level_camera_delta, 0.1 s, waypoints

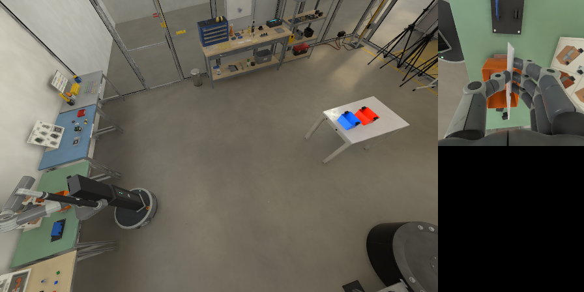R -2109 1571 184, -10 99 -4, -95 -11 -28, 0, tips 0 -11 175, 30 9 177, 0 9 178, -30 9 177. Base. Camera 2584, -8 86 50, 100 9 0

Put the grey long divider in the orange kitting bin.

R488502590500501500500t500527485i500486494m500485493r500486493
